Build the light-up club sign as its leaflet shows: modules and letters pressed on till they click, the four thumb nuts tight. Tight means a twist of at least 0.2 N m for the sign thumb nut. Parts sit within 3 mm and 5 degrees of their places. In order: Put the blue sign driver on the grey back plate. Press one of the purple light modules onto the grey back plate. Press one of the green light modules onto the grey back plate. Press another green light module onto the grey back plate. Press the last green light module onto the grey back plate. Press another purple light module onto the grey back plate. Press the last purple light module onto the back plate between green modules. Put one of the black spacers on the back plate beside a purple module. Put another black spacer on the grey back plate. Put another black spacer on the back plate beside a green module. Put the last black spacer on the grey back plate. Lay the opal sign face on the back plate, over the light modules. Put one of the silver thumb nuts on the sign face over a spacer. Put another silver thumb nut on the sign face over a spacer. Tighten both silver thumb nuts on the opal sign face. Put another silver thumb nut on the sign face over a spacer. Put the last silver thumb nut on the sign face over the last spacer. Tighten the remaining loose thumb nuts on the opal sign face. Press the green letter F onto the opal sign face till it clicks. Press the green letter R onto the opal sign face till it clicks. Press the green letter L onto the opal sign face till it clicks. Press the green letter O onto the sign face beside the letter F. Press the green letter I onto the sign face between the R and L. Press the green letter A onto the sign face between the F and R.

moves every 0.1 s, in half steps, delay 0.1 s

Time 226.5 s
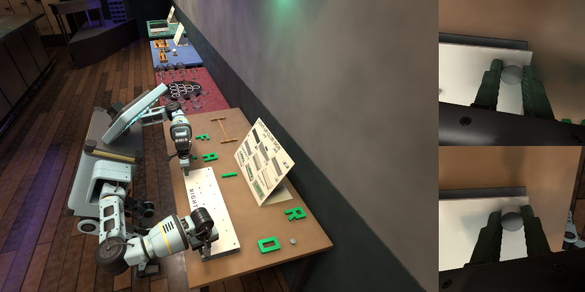C538 R474743378500600500403500474024e403693350 L442743494500600501505499600023e421685569

R502500502498604500500 L498500502500602502500e502512498
R502500502498604500500 L498500502500602502500
R502500502500604500500 L498500502500604502500e500502500
R502500502500602500500 L498500502500604502500
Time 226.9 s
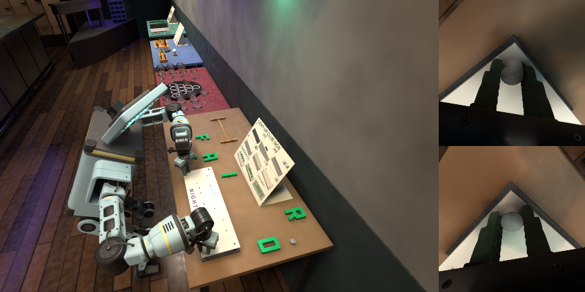C538 R473743378499600500419499558024e403694350 L442743494500600501580499560023e421687569

R502500502498602500500 L498500502500604502500
R502500502498604500500 L498500502500604502500
R502500502498604498500 L498500502500602502500e500502502
R504500501498604498500 L498500502502602502500
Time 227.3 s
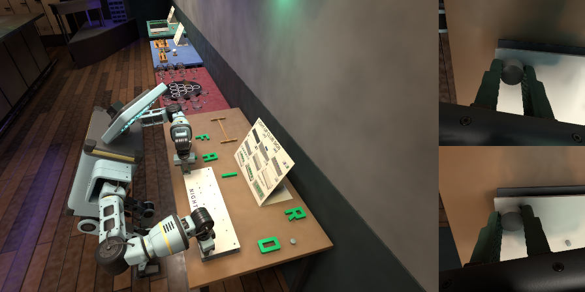C538 R473743379499600500484500599024e403694350 L442743494501600501599499486023e421689569

R504500501498604500500 L500500502502604502500
R504500501498602500500 L500500502499604504500
R502500500498602500500 L500500502499602504500e500502502
R502500500496604499500 L500500502502604502500
